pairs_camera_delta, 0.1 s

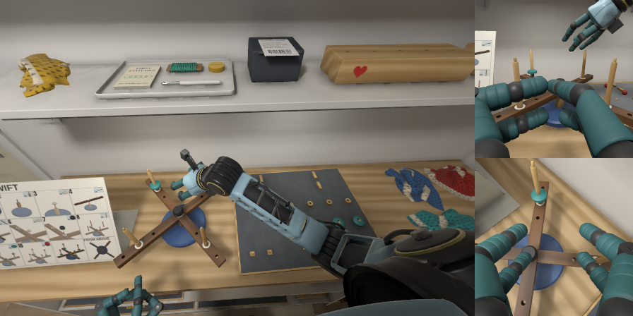R -157 72 610, -58 15 80, 62 -56 55, 54, tips 19 -35 131, 19 35 131, -19 35 131, -19 -35 131. L -233 292 458, 3 -82 57, 100 2 -2, 0, tips 1 0 133, 19 -13 105, -19 -13 106, -19 13 105. Base. Head -24 46. Camera 725, 0 -70 -72

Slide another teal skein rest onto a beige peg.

R: position x=+52 y=+6 z=+1 rotation rx=-0.5 ry=+3.2 rz=+2.5 grip=+1 thumb thumb_x=+0 thumb_y=+0 thumb_z=+0 index index_x=+0 index_y=+1 index_z=+0 middle middle_x=+0 middle_y=+0 middle_z=+0 ring ring_x=+0 ring_y=+0 ring_z=+0 | L: position x=+0 y=+0 z=+0 rotation rx=+0.0 ry=-0.1 rz=+0.0 grip=+1 thumb thumb_x=+0 thumb_y=+0 thumb_z=+0 index index_x=+0 index_y=+0 index_z=+0 middle middle_x=+0 middle_y=+0 middle_z=+0 ring ring_x=+0 ring_y=+0 ring_z=+0 | base forward=+0 left=+0 turn_left=+0.0
